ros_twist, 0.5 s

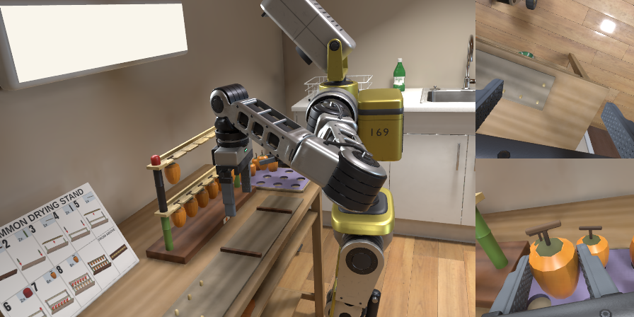R 414 -542 886, 96 12 -24, 13 -99 0, 49. L 220 400 1132, 0 0 -100, 0 100 0, 110. Base. Camera -46 1175 1489, 30 -90 -31, -95 -29 -9

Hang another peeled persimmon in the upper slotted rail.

right_twist: {linear: {x: 0.038, y: 0.224, z: 0.074}, angular: {x: 0.00, y: 0.01, z: -0.15}}
right_gripper: {position: 0.046}
left_twist: {linear: {x: 0.000, y: 0.000, z: 0.000}, angular: {x: 0.00, y: 0.00, z: 0.00}}
left_gripper: {position: 0.110}
cmd_vel: {linear: {x: 0.000, y: 0.000}, angular: {z: 0.000}}
